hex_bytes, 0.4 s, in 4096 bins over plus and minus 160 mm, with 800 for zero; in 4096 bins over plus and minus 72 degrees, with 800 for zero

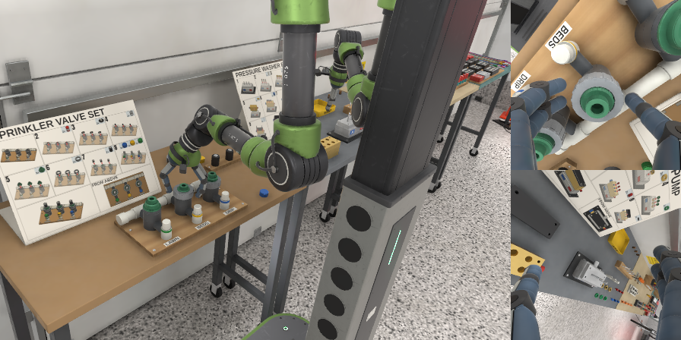R 333 533 1570, -8 71 70, -8 -71 70, 126, tips 0 -75 146, 12 74 147, -12 74 147. L -133 702 1050, 1 100 0, -100 1 1, 68, tips 0 43 145, 12 -42 146, -12 -42 146. Camera 792, 5 50 86, 99 -11 0

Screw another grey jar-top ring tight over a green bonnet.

8018008008008008000008008008008008008008008008008018097F7801803388746800800800800800800800800800
